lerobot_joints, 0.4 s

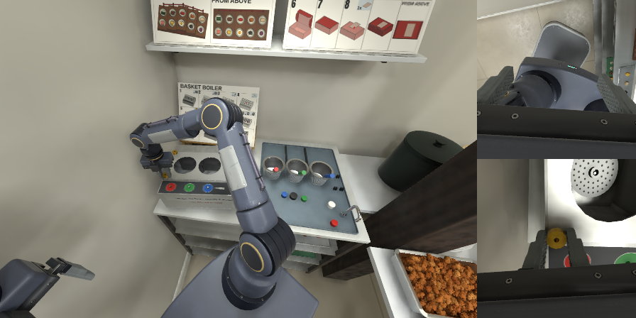R joints 6 49 22 76 -40 67 70, 569 -167 160, 0 0 -100, -67 -74 0, 25. L joints -42 -12 -4 114 -16 91 60, 251 157 381, 0 0 -100, 34 -94 0, 110. Torso joints 595. Base. Head -47 48. Camera 27 -57 767, 45 -49 -75, -73 -68 0
{"right_j1.pos": 6.2, "right_j2.pos": 49.0, "right_j3.pos": 22.1, "right_j4.pos": 75.5, "right_j5.pos": -40.1, "right_j6.pos": 67.1, "right_j7.pos": 70.5, "right_grip.pos": 23, "left_j1.pos": -41.9, "left_j2.pos": -11.7, "left_j3.pos": -3.7, "left_j4.pos": 113.6, "left_j5.pos": -16.4, "left_j6.pos": 90.5, "left_j7.pos": 59.8, "left_grip.pos": 100, "t1.pos": 594.6, "forward.pos": 0.0, "left.pos": 0.0, "turn_left.pos": 0.0, "pan.pos": -46.9, "tilt.pos": 48.1}

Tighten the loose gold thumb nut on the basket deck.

{"right_j1.pos": 6.3, "right_j2.pos": 49.2, "right_j3.pos": 22.6, "right_j4.pos": 75.3, "right_j5.pos": -40.4, "right_j6.pos": 67.5, "right_j7.pos": 65.1, "right_grip.pos": 36, "left_j1.pos": -41.9, "left_j2.pos": -11.7, "left_j3.pos": -3.7, "left_j4.pos": 113.7, "left_j5.pos": -16.4, "left_j6.pos": 90.5, "left_j7.pos": 59.7, "left_grip.pos": 100, "t1.pos": 594.6, "forward.pos": 0.0, "left.pos": 0.0, "turn_left.pos": 0.0, "pan.pos": -46.9, "tilt.pos": 48.1}
